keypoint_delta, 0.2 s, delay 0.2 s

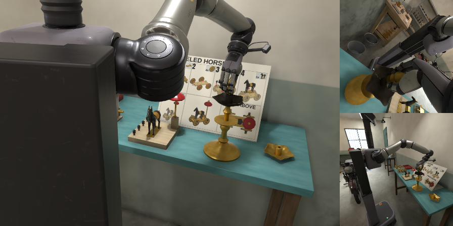R 211 322 851, 0 100 0, -50 0 -87, 20, tips 12 22 104, 18 55 105, 3 55 105, -10 50 102. Base. Camera 566, 2 44 90, 100 -4 0

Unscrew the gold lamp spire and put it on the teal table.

R500500498530500482470500518t500493500i500507500m500508500r500513500 B500500500
